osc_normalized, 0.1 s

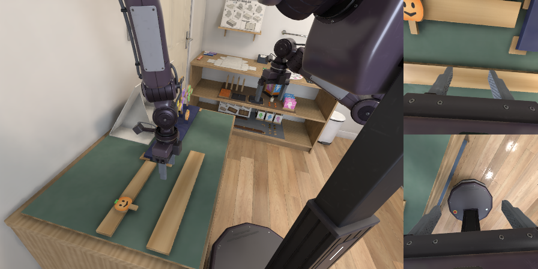R 376 -37 1038, 0 0 -100, 0 -100 0, 110. L 189 448 892, -3 -4 -100, 84 -54 0, 64. Base. Camera -296 553 1383, 75 -33 -57, -33 -94 11

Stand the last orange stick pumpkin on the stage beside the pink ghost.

[-0.003, 0.001, 0.001, 0.000, 0.000, 0.000, -1.00, -0.077, 0.110, -0.021, -0.063, 0.051, 0.002, -0.16, 0.000, 0.000, 0.000]
